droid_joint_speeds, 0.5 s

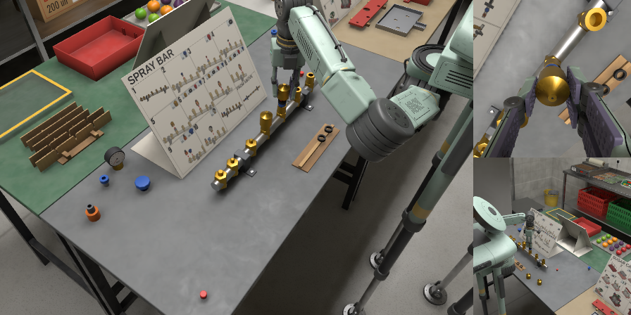R joints -90 108 65 121 -119 -101 -164, 553 150 142, 0 0 -100, -80 -60 0, 32. Torso joints 619. Base. Camera 177 935 830, 37 -55 -75, -83 -56 0

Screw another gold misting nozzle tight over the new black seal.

[0.00, -0.03, 0.04, 0.04, 0.04, 0.03, -0.01, 0.81, 0.000, 0.000, 0.000, 0.000]
